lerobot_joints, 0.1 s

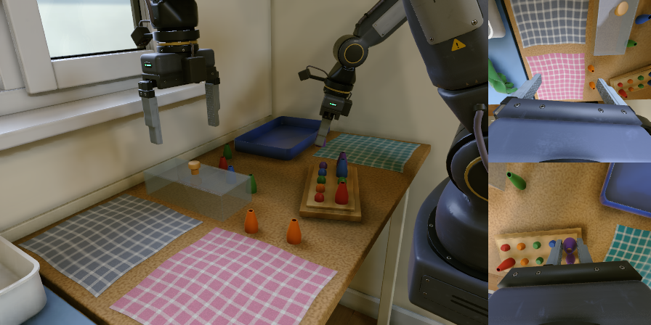R joints -12 34 3 109 -34 32 12, 480 -93 106, 23 12 -96, 48 -88 0, 27. L joints 5 22 -1 83 -20 74 -1, 486 323 236, 0 0 -100, 0 -100 0, 110. Torso joints 505. Base. Camera 24 669 397, 64 -67 -37, -73 -68 -4
{"right_j1.pos": -12.4, "right_j2.pos": 33.8, "right_j3.pos": 3.4, "right_j4.pos": 108.6, "right_j5.pos": -34.4, "right_j6.pos": 32.1, "right_j7.pos": 12.5, "right_grip.pos": 25, "left_j1.pos": 4.8, "left_j2.pos": 21.7, "left_j3.pos": -1.4, "left_j4.pos": 83.3, "left_j5.pos": -20.2, "left_j6.pos": 73.8, "left_j7.pos": -0.7, "left_grip.pos": 100, "t1.pos": 504.9, "forward.pos": 0.0, "left.pos": 0.0, "turn_left.pos": 0.0}

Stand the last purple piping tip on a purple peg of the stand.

{"right_j1.pos": -12.6, "right_j2.pos": 35.6, "right_j3.pos": 1.4, "right_j4.pos": 110.9, "right_j5.pos": -35.9, "right_j6.pos": 28.0, "right_j7.pos": 14.5, "right_grip.pos": 21, "left_j1.pos": 4.8, "left_j2.pos": 21.8, "left_j3.pos": -1.4, "left_j4.pos": 83.3, "left_j5.pos": -20.2, "left_j6.pos": 73.8, "left_j7.pos": -0.7, "left_grip.pos": 100, "t1.pos": 504.8, "forward.pos": 0.0, "left.pos": 0.0, "turn_left.pos": 0.0}
